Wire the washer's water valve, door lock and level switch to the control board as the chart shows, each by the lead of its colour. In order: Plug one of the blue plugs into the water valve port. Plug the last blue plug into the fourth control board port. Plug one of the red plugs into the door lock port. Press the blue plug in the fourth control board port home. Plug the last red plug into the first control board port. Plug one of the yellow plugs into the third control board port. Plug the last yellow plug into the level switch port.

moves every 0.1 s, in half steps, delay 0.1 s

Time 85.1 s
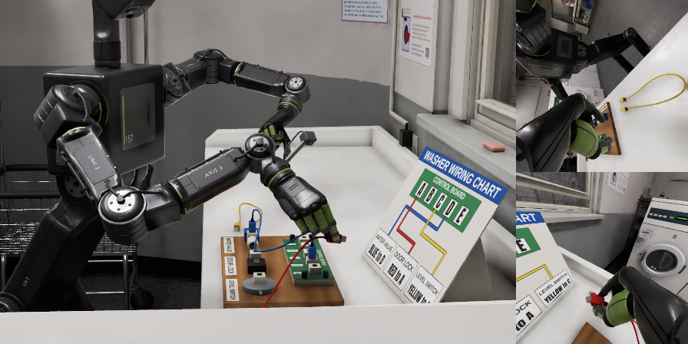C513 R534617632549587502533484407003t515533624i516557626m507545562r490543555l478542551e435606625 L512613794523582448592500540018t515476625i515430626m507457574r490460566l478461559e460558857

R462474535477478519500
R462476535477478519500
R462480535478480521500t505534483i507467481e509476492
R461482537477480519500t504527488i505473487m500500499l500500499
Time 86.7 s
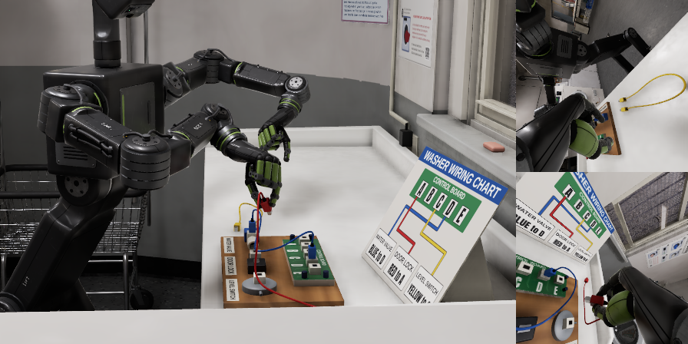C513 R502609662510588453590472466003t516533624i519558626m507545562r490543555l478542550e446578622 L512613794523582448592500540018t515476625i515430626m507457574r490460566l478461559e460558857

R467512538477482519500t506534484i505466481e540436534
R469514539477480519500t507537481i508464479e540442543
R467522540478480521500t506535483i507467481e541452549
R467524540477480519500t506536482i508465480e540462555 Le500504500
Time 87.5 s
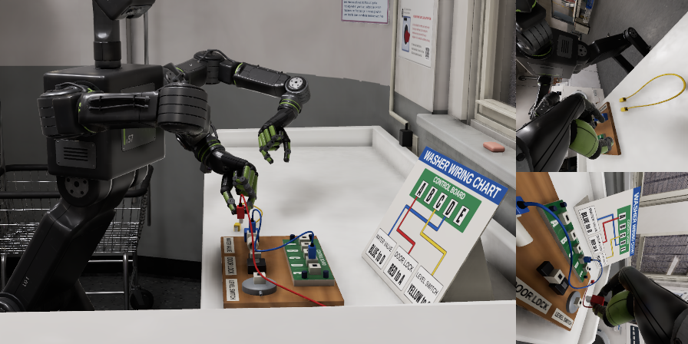C513 R489618678505569428600494500003t516534624i516558626m507545562r490543555l478542551e463557641 L512613794523582448592500540018t515476625i515430626m507457574r490460566l478461559e460558857

R490566529493494508500t504527489i505473487m500500499l500500499e529516561
R496554519t503519493i503480491r499500499
R497542507t503518494i503481492
R498522500i503482493
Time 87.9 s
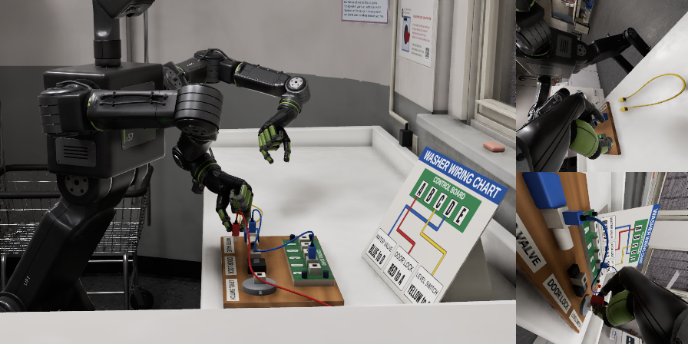C513 R487630684505564423600500507003t516533624i516558626m507545562r490543555l478542550e468561653 L512613794523582448592500540018t515476625i515430626m507457574r490460566l478461559e460558857

Rt502518494m500500501r500500501
Rl501500501
hold
hold
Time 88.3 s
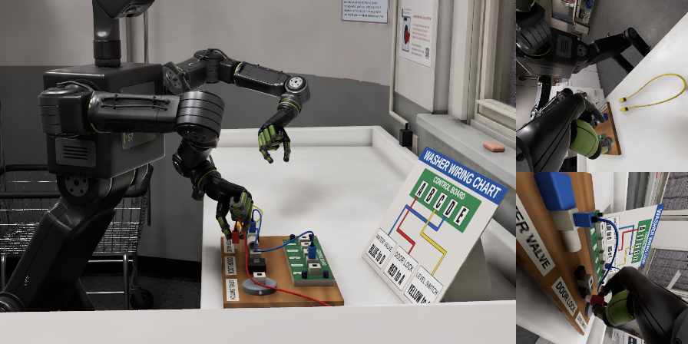C513 R487634684505564424600500506004t517533624i516558626m507545562r490543556l478542551e469563654 L512613794523582448592500540018t515476625i515430626m507457574r490460566l478461559e460558857

hold
hold
hold
hold
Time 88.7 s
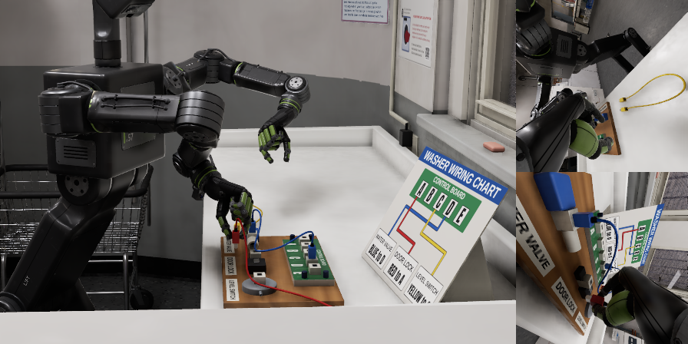C513 R487633684505565424600500506004t517533624i516558626m507545562r490543556l478542551e469563654 L512613794523582448592500540018t515476625i515430626m507457574r490460566l478461559e460558857

R502500498498498500500
R505502497496498499500
R510504498496498499500
R514504497496498499500
R515504495496498499500
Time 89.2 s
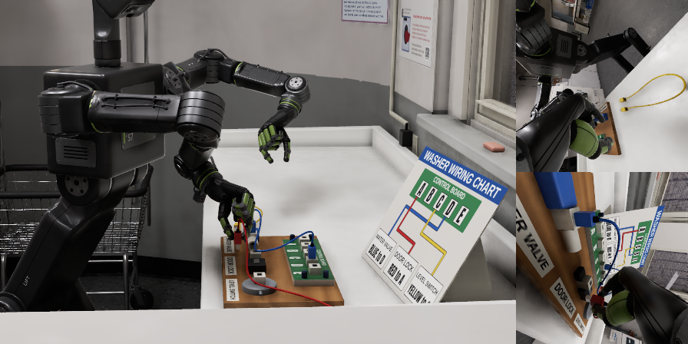C513 R488634684506563422600500508004t517533624i516558626m507545562r490543556l478542551e469563655 L512613794523582448592500540018t515476625i515430626m507457574r490460566l478461559e460558857

R515502495496498499500
R514498497e502490510
R514496497
R514498499
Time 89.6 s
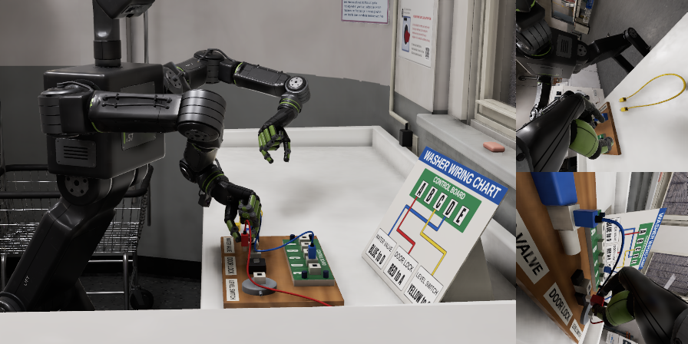C513 R492635683507560421600500509004t517533624i516558626m507545562r490543556l478542551e469562656 L512613794523582448592500540018t515476625i515430626m507457574r490460566l478461559e460558857

R514498499t500519494i503481493
R515500501
R516498501
R513496501
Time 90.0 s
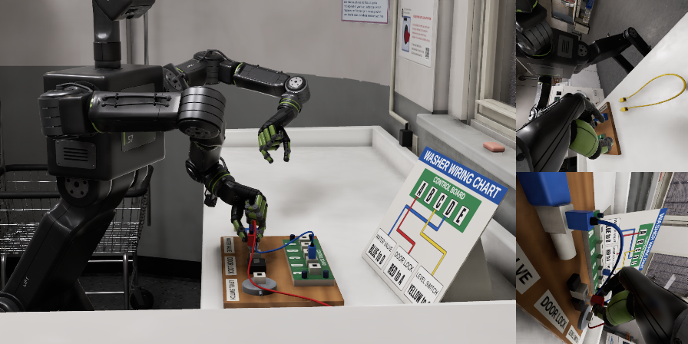C513 R496635683507560421600500509003t516533624i516558626m507545562r490543556l478542551e469562656 L512613794523582448592500540018t515476625i515430626m507457574r490460566l478461559e460558857

R506496501
R502498500
hold
hold
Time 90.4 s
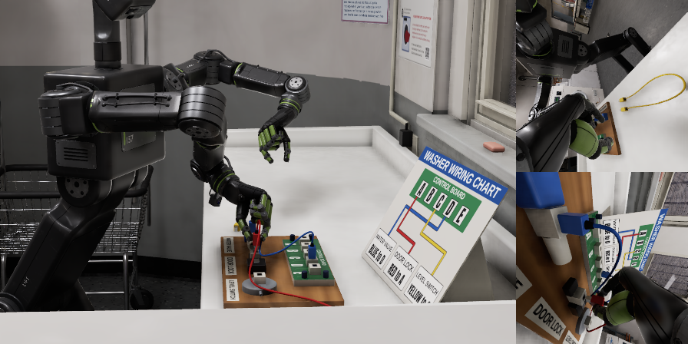C513 R498635684507560421600500509003t515533624i516558626m507545562r490543556l478542551e469561656 L512613794523582448592500540018t515476625i515430626m507457574r490460566l478461559e460558857

hold
hold
hold
R496500499
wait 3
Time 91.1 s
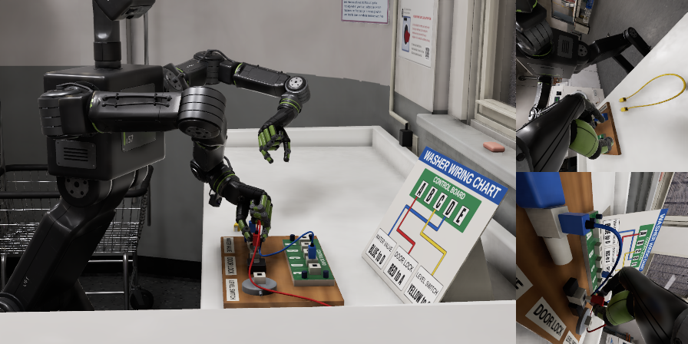C513 R498635683507560421600500509003t515533624i516558626m507545562r490543556l478542551e469562656 L512613794523582448592500540018t515476625i515430626m507457574r490460566l478461559e460558857

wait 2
R498500500499500496500
R498502500501500494500
R498504498
R497504497500500498500
R498504498
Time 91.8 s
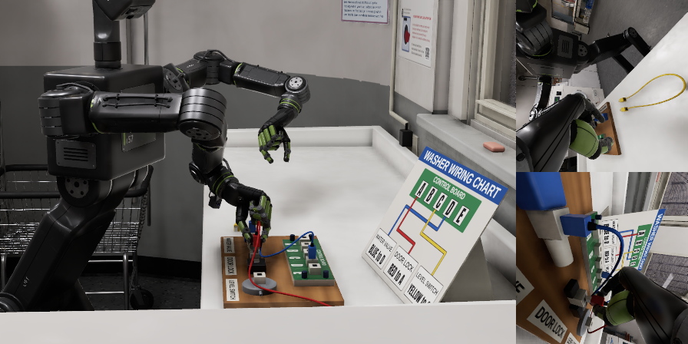C513 R498636684509561421600497509003t515533624i516558626m507545562r490543556l478542551e470563657 L512613794523582448592500540018t515476625i515430626m507457574r490460566l478461559e460558857

R496506501t502520493i504478491
R498508498t504524491i505474489
R497508497t505527489i506471486
R495508497t507531486i506467483
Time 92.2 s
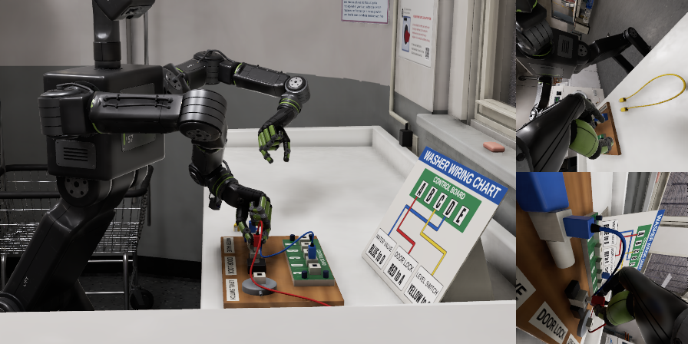C513 R498636684509560421600496509003t513534624i517558626m507545563r490543556l478542551e470563657 L512613794523582448592500540018t515476625i515430626m507457574r490460566l478461559e460558857

Rt508534484i507465480
Rt509537481i508462477
hold
hold
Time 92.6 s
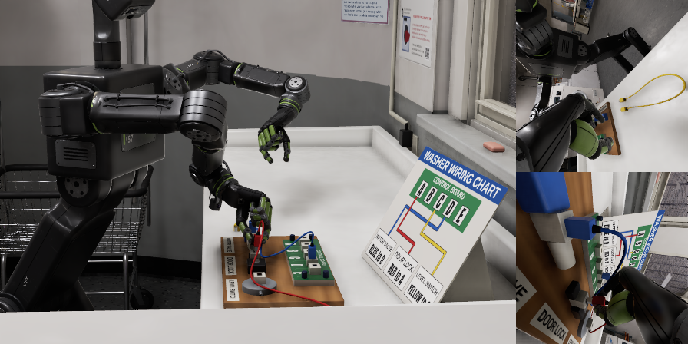C513 R499636684510560420600496509002t512535624i516558626m507545563r490543556l478542551e470564657 L512613794523582448592500540018t515476625i515430626m507457574r490460566l478461559e460559857

R495502495t510536482i508462478
R494498493502500500500
R495496495505500497500
R495496497509500492500
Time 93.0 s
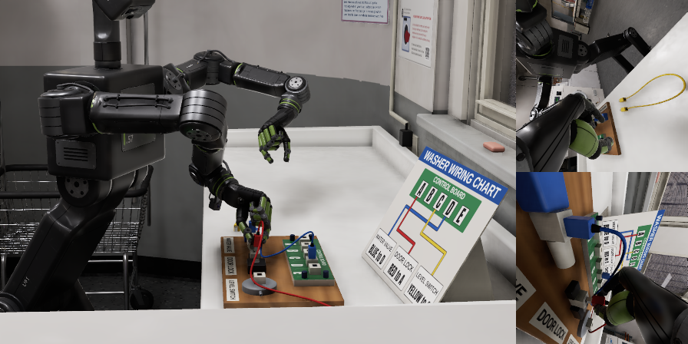C513 R498636684510560421600496509002t513535624i516558626m507545563r490543556l478542551e470563657 L512613794523582448592500540018t515476625i515430626m507457574r490460566l478461559e460559857

R494496499512500489500
R494496501512500489500t508534483i508465480
Rt507527489i505471486m500500499r500500499l500500499
Rt506519493i504479491
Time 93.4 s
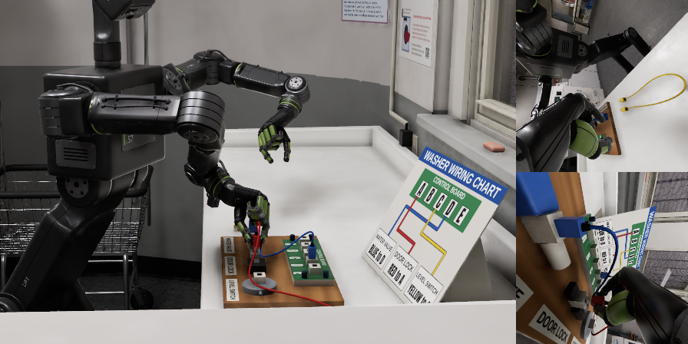C513 R498636684514565426599489509002t515534624i516558626m507545563r490543556l478542551e469564654 L512613794523582448592500539018t515476625i515430626m507457574r490460566l478461559e460558857

Rt504518494i503481492
Rt504518494i502480492
Rt504522492i503476490m500500501l501500501
Rt505521492i504479491
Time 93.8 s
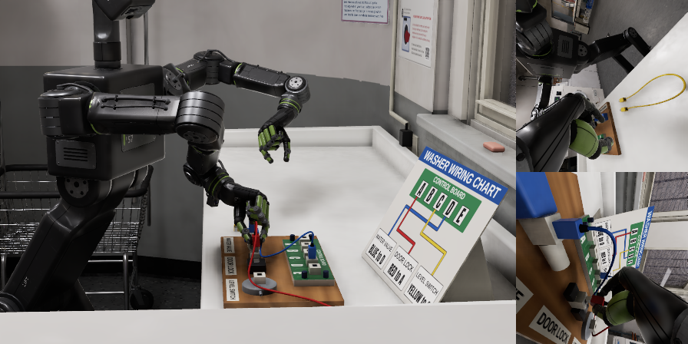C513 R498636684514566426599488509004t516533625i516558626m507545562r490543555l478542550e469564654 L512613794523582448592500540018t515476625i515430626m507457574r490460566l478461559e460558857

R498500498t504519493i503481492
R496500499496498499500
R496500499492494500500t504523491i504478490
R496500499489494498500t504527489i505474488
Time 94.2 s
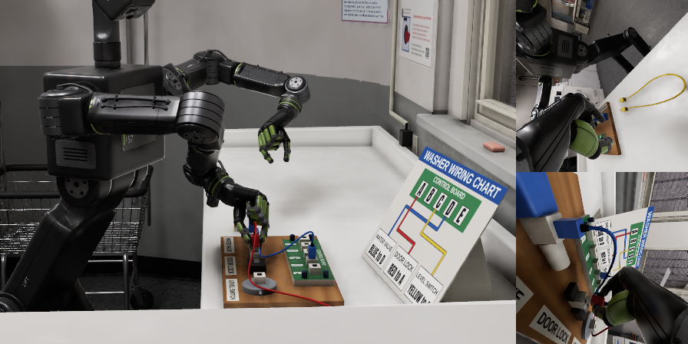C513 R498636684515565425599488509004t516533624i516558626m507545563r490543555l478542551e469564655 L512613794523582448592500540018t515476625i515430626m507457574r490460566l478461559e460558857

R496500499489494498500t503519494i503481493
R496500499492496500500t504522492i503477490
Rt504519494i503481493e504494509
R497500497t503519494 Le502496500
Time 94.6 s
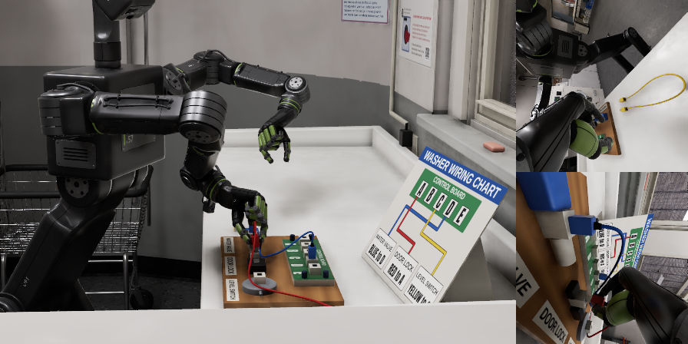C513 R497636684518559421598489514003t517533624i516558626m507545563r490543555l478542551e470564657 L512613794523582448592500540018t515476625i515430626m507457574r490460566l478461559e460558857

R497504497
R496506499t501519493i503480492
R498502498t503522492i503476490
Rt503520492i502479490
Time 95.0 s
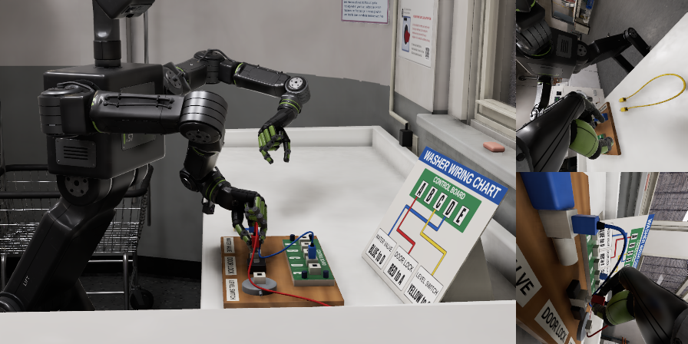C513 R497636684518559421598489514002t517534624i518557626m507545563r490543555l478542551e470564658 L512613794523582448592500540018t515476625i515430626m507457574r490460566l478461559e460558857

R498500498t503517494i501481492
Rt504521492i502477490
Rt504525490i503474488
Rt504518494i503482493
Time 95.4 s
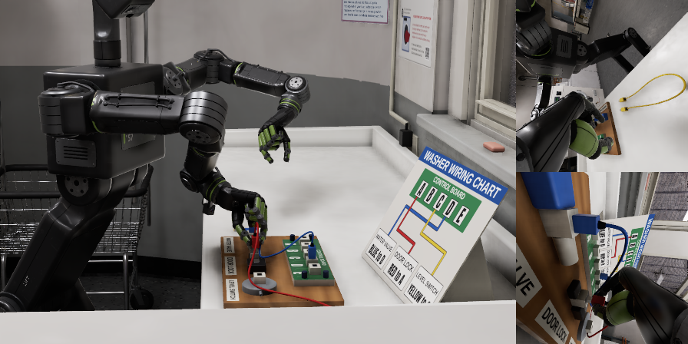C513 R497637684518559421598489514002t516534624i517557626m507545563r490543555l478542551e470564657 L512613794523582448592500539018t515476625i515430626m507457574r490460566l478461559e460558857

Ri503482493
R498500498t504520493i503480492
R498504500t504523491i503476489
R498506500t500520492i499478490e499516496
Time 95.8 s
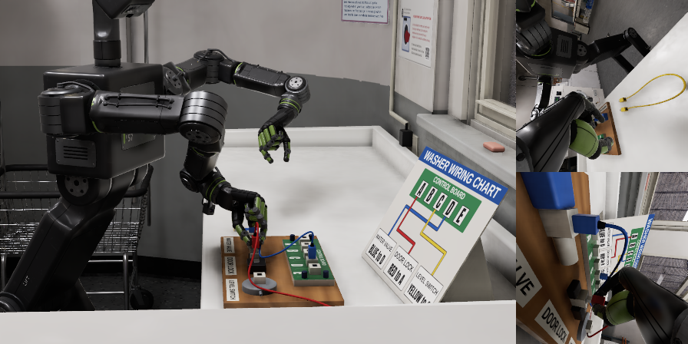C513 R497636684518559421598488514002t517535624i520558626m507545563r490543555l478542551e470564657 L512613794523582448592500540018t515476625i515430626m507457574r490460566l478461559e460558857

R496508499t501523491i498474488
R495506497t504527489i503470485e496518491 Le500502500
R495508497t505529487i502466482
Rt507533484i507463480
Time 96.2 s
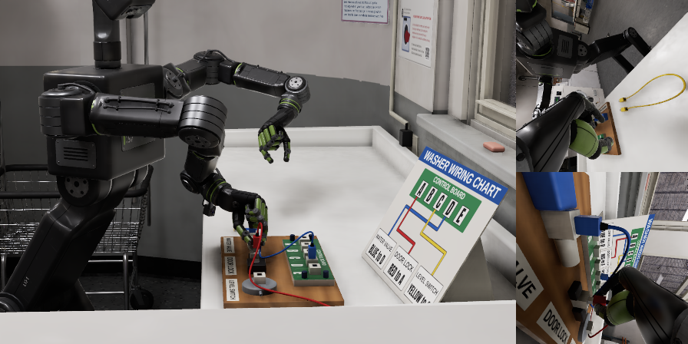C513 R498638684518559421598488514001t512536624i516558626m507545563r490543555l478542551e470567656 L512613794523582448592500540018t515476625i515430626m507457574r490460566l478461559e460558857

Rt508537481i509460477
hold
Ri509460476
hold
